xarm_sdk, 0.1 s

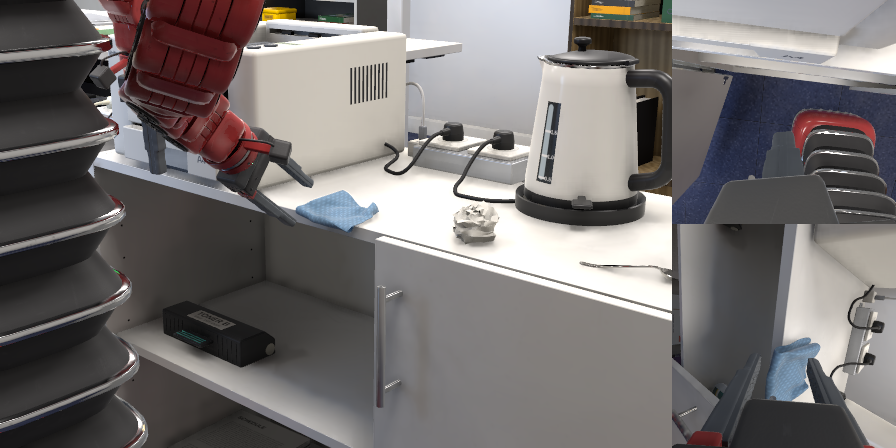R 393 65 827, 78 5 -62, 62 3 78, 49. L 336 300 848, 9 2 -100, 21 -98 0, 0. Camera -491 -834 1180, 70 65 -29, 68 -73 0
right.set_servo_cartesian([392.6, 65.0, 827.4, 128.4, -0.4, 93.3])
right.set_gripper_position(522)
left.set_servo_cartesian([335.7, 300.3, 848.3, 180.0, -5.0, 12.1])
left.set_gripper_position(0)

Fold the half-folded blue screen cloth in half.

right.set_servo_cartesian([408.2, 64.9, 815.2, 128.0, -0.1, 93.0])
left.set_servo_cartesian([336.0, 300.1, 848.1, 180.0, -5.0, 12.1])
